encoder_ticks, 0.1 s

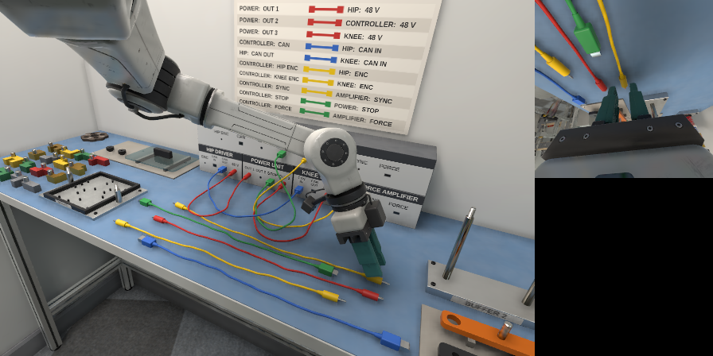R joints -46 68 115 103 -79 -47 34, 686 -192 39, -2 -50 -87, 100 -3 -1, 23. Torso joints 529. Base. Camera 218 -197 407, 81 39 -44, 46 -89 4
1526,2827,3353,3223,1144,1517,2436,23,529,0,0,2048

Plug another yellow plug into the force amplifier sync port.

1528,2810,3367,3200,1151,1530,2452,23,529,0,0,2048
